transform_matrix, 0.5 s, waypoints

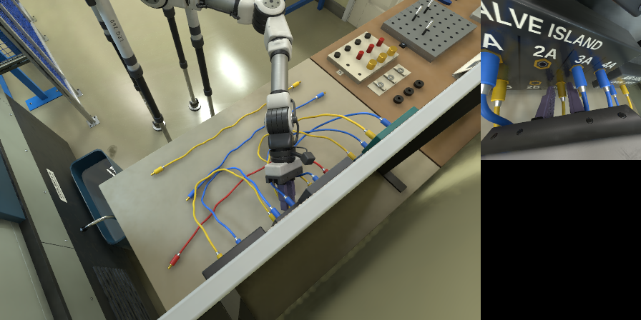R 983 -47 88, 73 -36 -58, 3 -83 56, 23. Base. Camera 1066 -259 769, -35 24 -90, 58 82 -1
matrix: 0.678 0.034 0.734 0.983 0.429 -0.829 -0.359 -0.047 0.596 0.559 -0.577 0.088; gripper: 0.023
base: 0.000 0.000 0.000

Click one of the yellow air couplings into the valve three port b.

matrix: 0.688 0.026 0.726 0.979 0.420 -0.829 -0.368 -0.047 0.592 0.558 -0.581 0.089; gripper: 0.024
